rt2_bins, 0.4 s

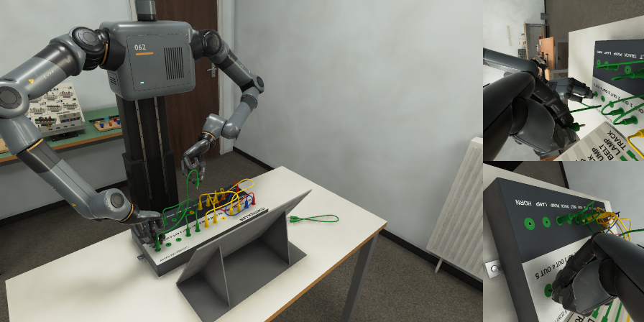R 382 -202 86, 39 11 -91, -45 89 -9, 0, tips 17 38 123, 23 47 123, 6 56 125, -14 42 56. L 336 -9 233, 69 -26 -67, 35 94 0, 4, tips 17 -34 124, 24 -55 124, 6 -56 125, -14 -43 57. Base. Camera 1104 -448 763, -68 57 -46, 63 77 2

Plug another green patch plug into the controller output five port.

0 128 128 123 128 128 128 255 128 128 128 128 128 128 128 128 128 128 128 128 128 128 128 128 128 128 255 128 128 128 128 128 128 128 128 128 128 128 128 128 128 128
